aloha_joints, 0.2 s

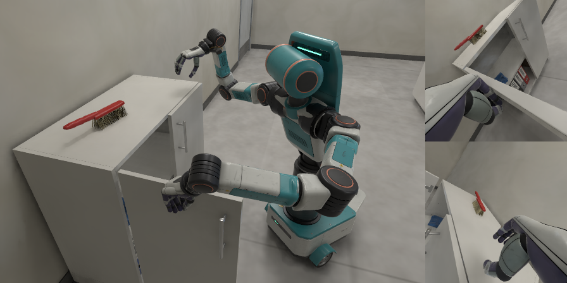R joints 25 69 65 124 81 -101 16, 436 -471 905, 37 -2 -93, 93 -5 37, 48, tips 15 16 122, 21 79 123, 4 79 123, -13 79 120, -28 81 107. L joints 117 42 -78 70 113 -76 -43, 718 173 755, 1 -2 -100, -31 95 -2, 0, tips 15 -45 121, 21 -56 121, 4 -51 123, -13 -52 120, -28 -54 107. Torso joints 58. Camera 909 729 1350, -39 -75 -54, -89 46 0
[2.034, 0.728, -1.360, 1.230, 1.979, -1.321, -0.757, 0.00, 0.015, -0.045, 0.121, 0.021, -0.056, 0.121, 0.004, -0.051, 0.123, -0.013, -0.052, 0.120, -0.028, -0.054, 0.107, 0.429, 1.203, 1.133, 2.161, 1.415, -1.767, 0.281, 0.52, 0.015, 0.016, 0.122, 0.021, 0.079, 0.123, 0.004, 0.079, 0.123, -0.013, 0.079, 0.120, -0.028, 0.081, 0.107, 0.058]

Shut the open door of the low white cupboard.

[2.036, 0.809, -1.385, 1.473, 1.956, -1.187, -0.575, 0.00, 0.015, -0.048, 0.120, 0.021, -0.054, 0.121, 0.004, -0.049, 0.123, -0.013, -0.053, 0.120, -0.028, -0.054, 0.107, 0.429, 1.203, 1.134, 2.161, 1.415, -1.767, 0.281, 0.51, 0.015, 0.016, 0.122, 0.021, 0.079, 0.123, 0.004, 0.080, 0.123, -0.013, 0.079, 0.120, -0.028, 0.081, 0.107, 0.058]
